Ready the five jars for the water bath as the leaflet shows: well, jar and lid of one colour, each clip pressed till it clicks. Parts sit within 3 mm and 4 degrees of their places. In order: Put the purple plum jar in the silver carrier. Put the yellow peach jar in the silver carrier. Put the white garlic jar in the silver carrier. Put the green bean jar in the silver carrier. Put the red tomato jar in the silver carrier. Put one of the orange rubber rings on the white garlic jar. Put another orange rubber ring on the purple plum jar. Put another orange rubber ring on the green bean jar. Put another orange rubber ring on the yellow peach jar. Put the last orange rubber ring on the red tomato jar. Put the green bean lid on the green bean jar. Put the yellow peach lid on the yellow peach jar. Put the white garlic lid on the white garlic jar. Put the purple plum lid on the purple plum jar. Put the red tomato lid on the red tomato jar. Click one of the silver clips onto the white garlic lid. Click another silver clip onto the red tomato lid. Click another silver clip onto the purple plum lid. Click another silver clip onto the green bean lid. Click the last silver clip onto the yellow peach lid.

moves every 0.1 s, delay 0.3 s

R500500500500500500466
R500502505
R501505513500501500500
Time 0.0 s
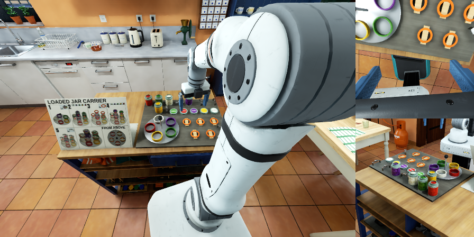C547 R516605368500600500596500529110e523514281

R501510525500502500500
R501514535500502500500
R502517542
R502518545500502500500
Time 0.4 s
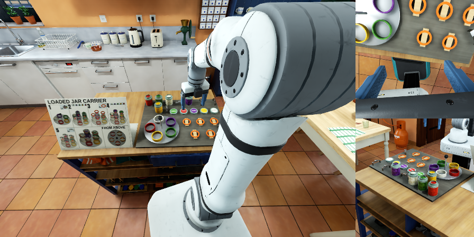C547 R516606372500600500596500528088e523514284

R502519546
R502519546501502500500
R503519546501502500500
R503519546
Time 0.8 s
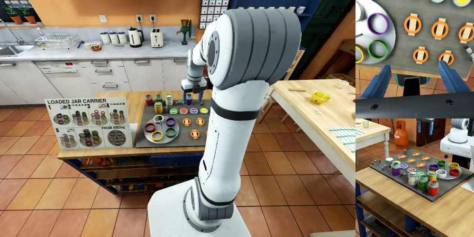C547 R517613389500600499597500525076e522517302

R502519546501502500500
R501519546
R502518546501502500500
R502518546
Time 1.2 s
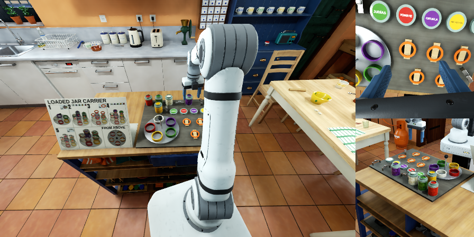C547 R518621408500600499597500523076e521525322

R502519546500502500500
R502519546
R503518544501502500500
R503517541
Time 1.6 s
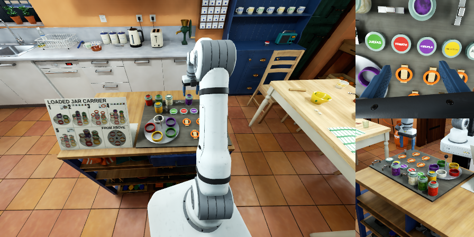C547 R519629428500600499598500521076e521536339

R502513534501502500500
R501510525
R500505514501501500500
R500502505
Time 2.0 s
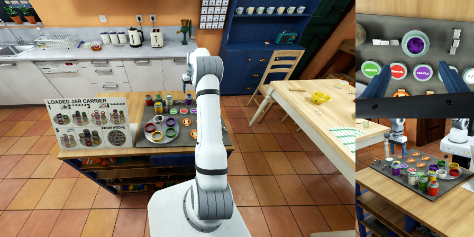C547 R520636446500600499598500518076e522552355

hold
hold
R500501500
R499509498
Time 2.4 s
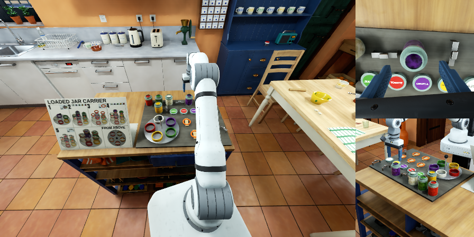C547 R520638451500600500599500517076e522560361

R499519496
R499524497
R499524499
R500524500
R500524500
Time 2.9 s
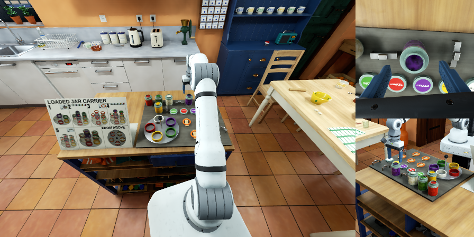C547 R520642450500600500599500517076e521560361

R500519499
R500512499
R500506499
R500502500
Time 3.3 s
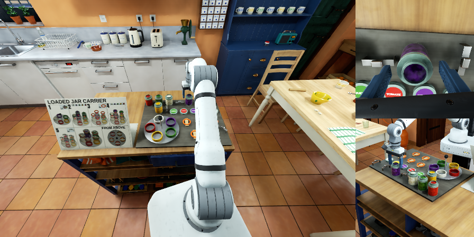C547 R520653450500600500599500517076e521564363

hold
R500499500500500500471
hold
R500500500
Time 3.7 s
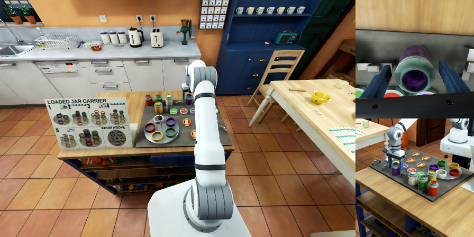C547 R519656450500600500599500517076e521565363

hold
hold
hold
hold
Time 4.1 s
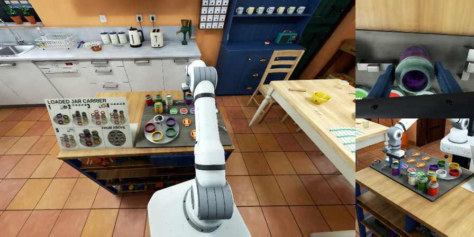C547 R519656450500600500599500517058e521565363

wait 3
R500499500
R500492500
R500483499
R497473493
R493468487
R490475484
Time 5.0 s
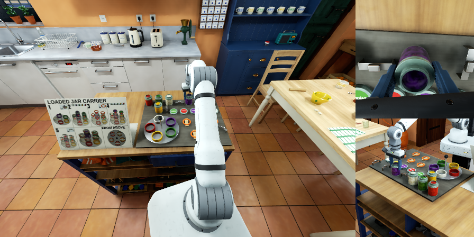C547 R519654450500600500599500517055e521564363

R491487485
R494497491
R498498496
hold
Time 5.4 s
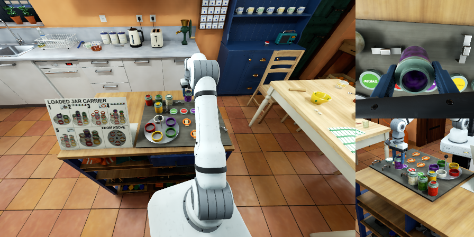C547 R517644445500600500599500517055e520556358

hold
R495499492
R489499482
R482498471
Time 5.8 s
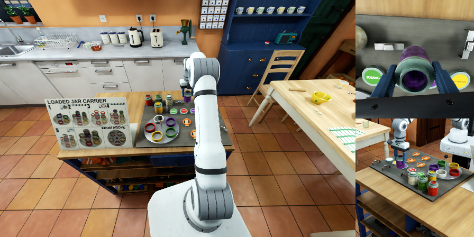C547 R516644443500600500599500517055e519554356

R478498464
R476499460
R476498459
R476498460
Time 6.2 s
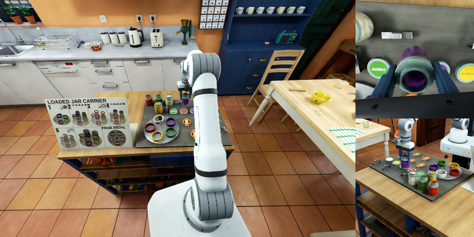C547 R510644435500600500599500517055e518549352

R476498460
R476499460
R476499460
R477498461
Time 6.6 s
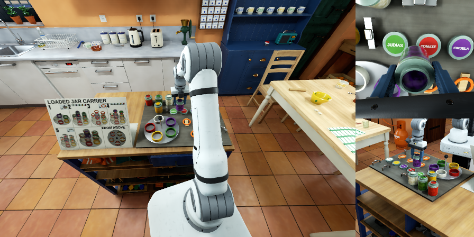C547 R500644418500600501599500517055e513538341

R479498464
R483499472
R488499480
R494499490
